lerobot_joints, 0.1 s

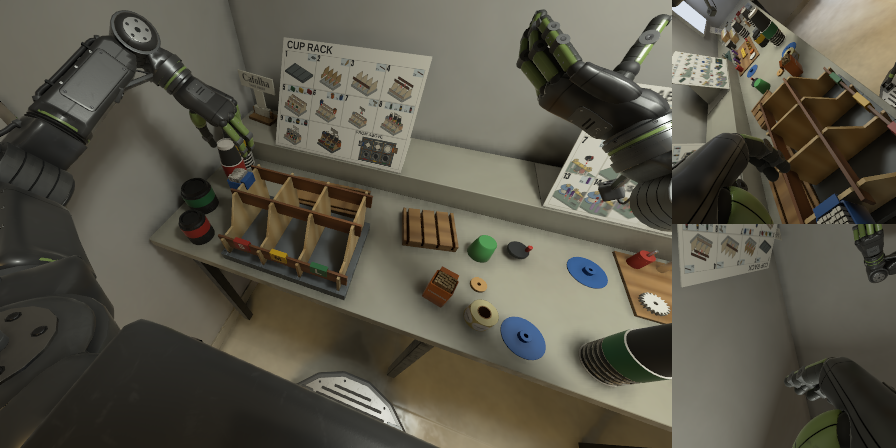R joints 73 59 -66 119 -38 -17 -3, 557 -136 494, 80 6 60, 6 98 -19, 96, tips 15 -12 123, 21 106 124, 4 106 125, -13 107 122, -28 104 102. L joints 73 67 -53 70 113 -97 -85, 474 424 248, 14 0 -99, -1 100 0, 71, tips 15 -3 125, 24 -90 125, 6 -89 125, -10 -40 66, -21 -39 59. Torso joints 416. Base. Head 20 52. Camera 93 27 598, 58 21 -79, 34 -94 0
{"right_j1.pos": 72.8, "right_j2.pos": 58.7, "right_j3.pos": -65.8, "right_j4.pos": 118.9, "right_j5.pos": -38.1, "right_j6.pos": -16.5, "right_j7.pos": -2.7, "right_grip.pos": 100, "right_thumb_x.pos": 15.1, "right_thumb_y.pos": -12.0, "right_thumb_z.pos": 123.1, "right_index_x.pos": 21.1, "right_index_y.pos": 105.7, "right_index_z.pos": 124.2, "right_middle_x.pos": 4.0, "right_middle_y.pos": 106.2, "right_middle_z.pos": 125.3, "right_ring_x.pos": -12.5, "right_ring_y.pos": 106.8, "right_ring_z.pos": 121.6, "right_little_x.pos": -28.2, "right_little_y.pos": 104.4, "right_little_z.pos": 102.2, "left_j1.pos": 72.6, "left_j2.pos": 66.8, "left_j3.pos": -53.1, "left_j4.pos": 70.4, "left_j5.pos": 113.2, "left_j6.pos": -97.0, "left_j7.pos": -84.9, "left_grip.pos": 74, "left_thumb_x.pos": 15.4, "left_thumb_y.pos": -3.3, "left_thumb_z.pos": 124.6, "left_index_x.pos": 23.9, "left_index_y.pos": -89.6, "left_index_z.pos": 125.4, "left_middle_x.pos": 6.3, "left_middle_y.pos": -89.5, "left_middle_z.pos": 125.4, "left_ring_x.pos": -9.9, "left_ring_y.pos": -40.3, "left_ring_z.pos": 65.9, "left_little_x.pos": -21.3, "left_little_y.pos": -39.1, "left_little_z.pos": 59.4, "t1.pos": 416.0, "forward.pos": 0.0, "left.pos": 0.0, "turn_left.pos": 0.0, "pan.pos": 20.1, "tilt.pos": 52.0}

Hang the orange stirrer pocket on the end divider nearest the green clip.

{"right_j1.pos": 75.5, "right_j2.pos": 55.3, "right_j3.pos": -70.8, "right_j4.pos": 120.4, "right_j5.pos": -22.6, "right_j6.pos": -30.8, "right_j7.pos": 14.3, "right_grip.pos": 100, "right_thumb_x.pos": 14.9, "right_thumb_y.pos": -11.9, "right_thumb_z.pos": 123.1, "right_index_x.pos": 21.1, "right_index_y.pos": 105.6, "right_index_z.pos": 124.2, "right_middle_x.pos": 3.9, "right_middle_y.pos": 106.2, "right_middle_z.pos": 125.3, "right_ring_x.pos": -12.6, "right_ring_y.pos": 106.7, "right_ring_z.pos": 121.6, "right_little_x.pos": -28.2, "right_little_y.pos": 104.3, "right_little_z.pos": 102.2, "left_j1.pos": 72.6, "left_j2.pos": 66.8, "left_j3.pos": -53.1, "left_j4.pos": 70.5, "left_j5.pos": 113.3, "left_j6.pos": -97.0, "left_j7.pos": -84.8, "left_grip.pos": 75, "left_thumb_x.pos": 15.5, "left_thumb_y.pos": -2.7, "left_thumb_z.pos": 124.6, "left_index_x.pos": 23.8, "left_index_y.pos": -90.6, "left_index_z.pos": 125.2, "left_middle_x.pos": 6.3, "left_middle_y.pos": -90.6, "left_middle_z.pos": 125.3, "left_ring_x.pos": -10.0, "left_ring_y.pos": -40.3, "left_ring_z.pos": 66.0, "left_little_x.pos": -21.1, "left_little_y.pos": -39.1, "left_little_z.pos": 59.5, "t1.pos": 415.3, "forward.pos": 0.0, "left.pos": 0.1, "turn_left.pos": 0.0, "pan.pos": 20.0, "tilt.pos": 52.0}
